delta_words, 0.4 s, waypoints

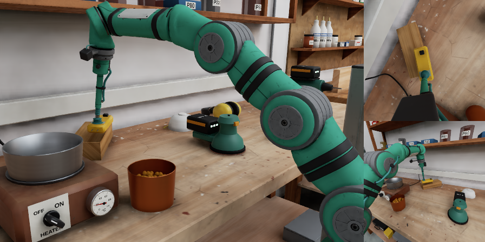R -258 263 971, -15 98 14, 99 16 -5, 0. Camera 1276, 0 25 97, 100 -1 0

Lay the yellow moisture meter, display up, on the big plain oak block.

R left 29 down 13 away 19 ccw 3 tipleft 1
